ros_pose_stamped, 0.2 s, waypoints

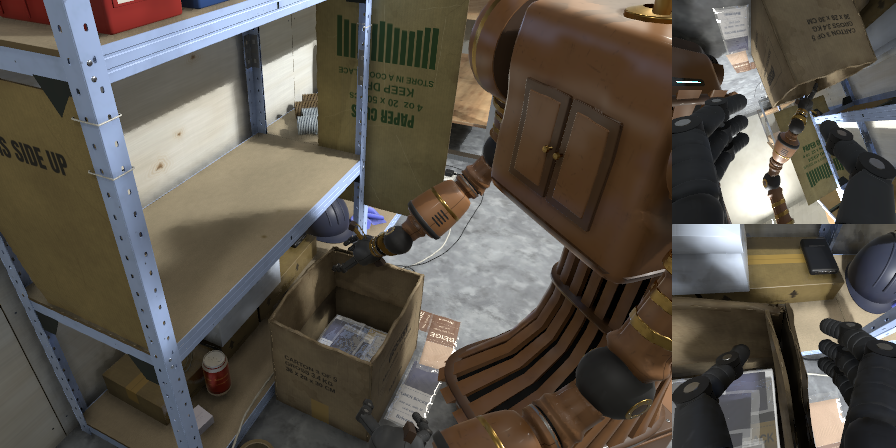R 277 -573 271, 40 -65 -65, -76 -63 15, 72, tips 0 -46 145, 23 44 147, 0 44 147, -23 44 147. L 396 21 364, -30 -84 -45, 76 -50 42, 75, tips 0 47 145, 23 -45 147, 0 -45 147, -23 -45 147. Camera 680 536 1204, -26 -78 -57, -95 32 0
right_pose: {position: {x: 0.2767, y: -0.5732, z: 0.2711}, orientation: {x: 0.833, y: -0.359, z: 0.345, w: 0.241}}
right_gripper: {position: 0.0717}
right_thumb: {thumb_x: 0.0000, thumb_y: -0.0455, thumb_z: 0.1450}
right_index: {index_x: 0.0230, index_y: 0.0439, index_z: 0.1465}
right_middle: {middle_x: 0.0000, middle_y: 0.0439, middle_z: 0.1465}
right_ring: {ring_x: -0.0230, ring_y: 0.0439, ring_z: 0.1465}
left_pose: {position: {x: 0.3961, y: 0.0209, z: 0.3637}, orientation: {x: 0.794, y: 0.308, z: -0.343, w: 0.397}}
left_gripper: {position: 0.0749}
left_thumb: {thumb_x: 0.0000, thumb_y: 0.0473, thumb_z: 0.1454}
left_index: {index_x: 0.0230, index_y: -0.0453, index_z: 0.1469}
left_middle: {middle_x: 0.0000, middle_y: -0.0453, middle_z: 0.1469}
left_ring: {ring_x: -0.0230, ring_y: -0.0453, ring_z: 0.1469}

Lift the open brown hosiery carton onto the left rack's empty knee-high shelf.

right_pose: {position: {x: 0.2775, y: -0.5739, z: 0.2693}, orientation: {x: 0.833, y: -0.359, z: 0.344, w: 0.241}}
right_gripper: {position: 0.0723}
right_thumb: {thumb_x: 0.0000, thumb_y: -0.0459, thumb_z: 0.1450}
right_index: {index_x: 0.0230, index_y: 0.0442, index_z: 0.1465}
right_middle: {middle_x: 0.0000, middle_y: 0.0442, middle_z: 0.1465}
right_ring: {ring_x: -0.0230, ring_y: 0.0442, ring_z: 0.1465}
left_pose: {position: {x: 0.3962, y: 0.0210, z: 0.3636}, orientation: {x: 0.794, y: 0.308, z: -0.343, w: 0.397}}
left_gripper: {position: 0.0750}
left_thumb: {thumb_x: 0.0000, thumb_y: 0.0478, thumb_z: 0.1455}
left_index: {index_x: 0.0230, index_y: -0.0457, index_z: 0.1469}
left_middle: {middle_x: 0.0000, middle_y: -0.0457, middle_z: 0.1469}
left_ring: {ring_x: -0.0230, ring_y: -0.0457, ring_z: 0.1469}
